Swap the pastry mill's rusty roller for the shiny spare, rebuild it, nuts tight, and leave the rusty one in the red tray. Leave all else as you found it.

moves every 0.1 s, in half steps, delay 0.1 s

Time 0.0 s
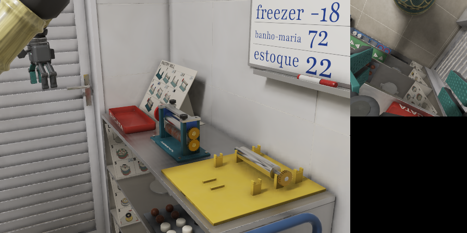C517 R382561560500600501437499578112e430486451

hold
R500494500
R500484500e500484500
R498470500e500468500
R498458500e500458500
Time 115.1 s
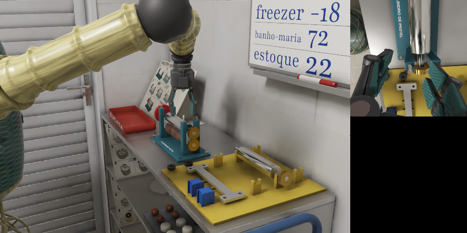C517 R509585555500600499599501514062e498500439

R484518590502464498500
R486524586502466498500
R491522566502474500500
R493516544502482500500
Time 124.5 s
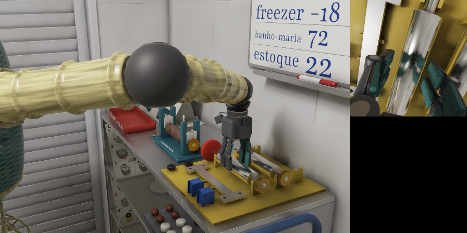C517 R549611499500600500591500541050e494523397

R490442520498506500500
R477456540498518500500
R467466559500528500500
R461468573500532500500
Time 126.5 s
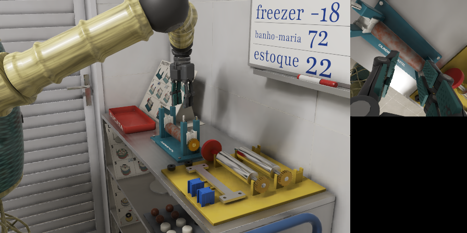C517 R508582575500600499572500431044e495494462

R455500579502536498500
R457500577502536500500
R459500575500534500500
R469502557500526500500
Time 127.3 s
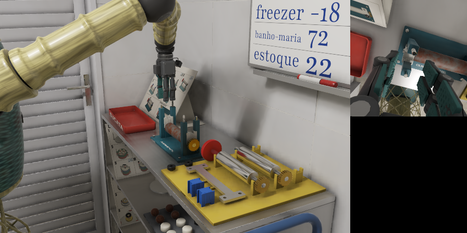C517 R494583599500600500542500409044e489491485

hold
R500502500
R502514498
R502532498
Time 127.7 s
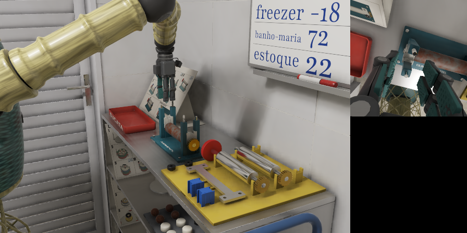C517 R494583599500600500542500409044e489491485

R502556500
R500574502
R498578500
R498568500
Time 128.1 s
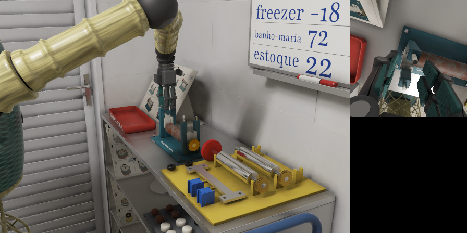C517 R494597599500600500542500409044e491498488

R498548500
R500528500
R500510500
hold
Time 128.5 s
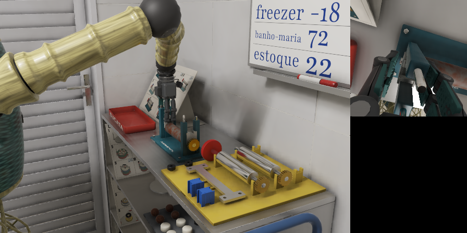C517 R494606599500600500542500409044e492501489

hold
R498498500500500500474
R498500500
hold
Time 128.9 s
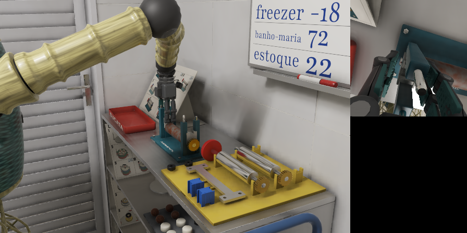C517 R494606599500600500542500409032e492501489

R500500502
hold
hold
hold
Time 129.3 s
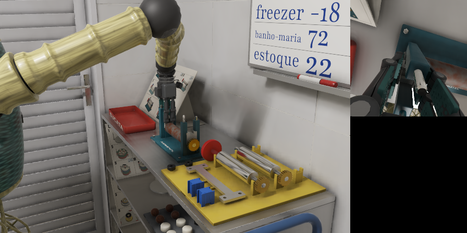C517 R494606599500600500542500409028e492501489

R500488500
R500472500
R498450500
R498432500
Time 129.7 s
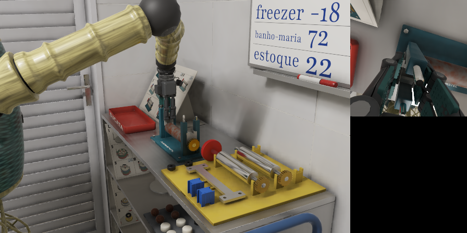C517 R494602599500600500542500409028e492500489

R500426502
R500426502
R500426502
R500428502
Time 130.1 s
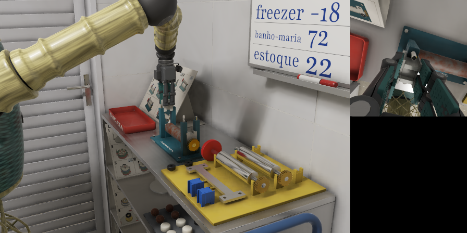C517 R494584599500600500542500409028e489491485

R500444500
R500464500
R500482500
hold
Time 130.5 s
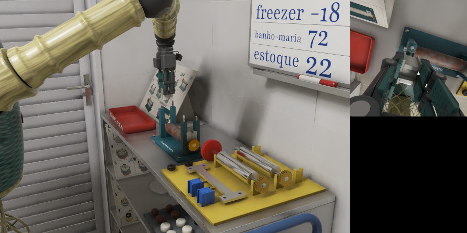C517 R494575599500600500542500409028e488488484

hold
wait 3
R502502500
hold
hold
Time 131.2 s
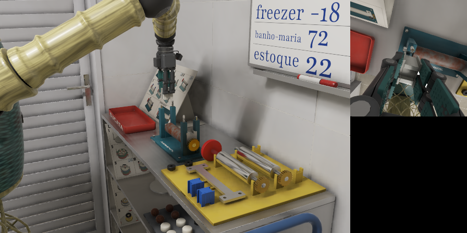C517 R495576599500600500542500409028e488488484

hold
R500482496
R500466488
R503466462
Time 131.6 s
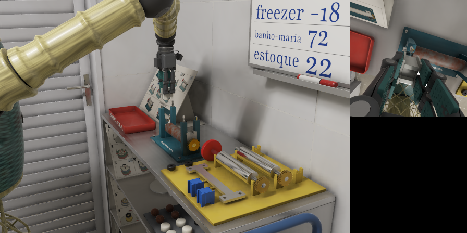C517 R495573599500600500542500409028e487486482

R505480434
R510496408
R510510394
R510514392
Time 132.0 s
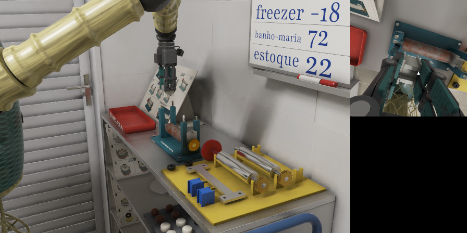C517 R496571583500600500542500409028e489483464

R510514392
R508518392e506512396
R508524394e504518400
R510534396e502520402
